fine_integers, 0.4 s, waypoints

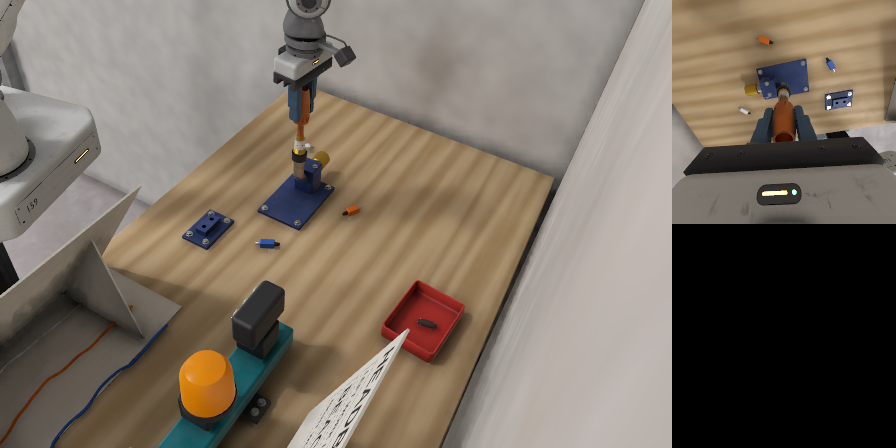R 599 213 228, 0 0 -100, -30 -95 0, 29. Base. Camera 873 -671 852, -15 70 -70, 96 28 8
59899,21286,22793,-31038,4817,2,2949,0,0,0

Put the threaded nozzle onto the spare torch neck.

59816,21334,20865,-31035,4828,3,0,-9,0,0
